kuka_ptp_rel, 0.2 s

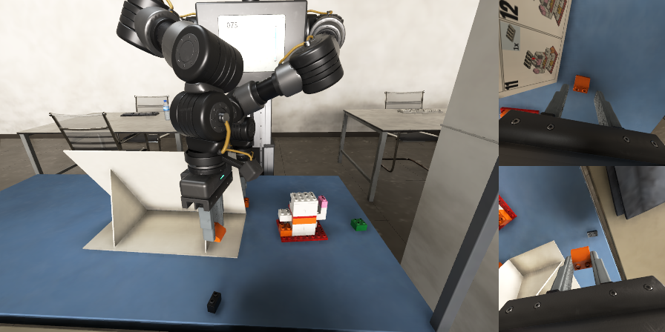R joints 89 -2 -119 48 -67 18 -109, 637 -92 165, 0 0 -100, 96 -28 0, 30. L joints 75 -15 -120 101 -67 -19 -69, 300 -43 64, 0 0 -100, -100 7 0, 47. Torso joints 864. Base. Camera 996 -26 436, -92 1 -38, 2 100 -2

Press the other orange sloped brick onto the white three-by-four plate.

R: GRIP(0.7)
L: PTP_REL {A1 -1.58, A2 0.46, A3 -1.33, A4 -1.21, A5 1.53, A6 -1.83, A7 -1.67}
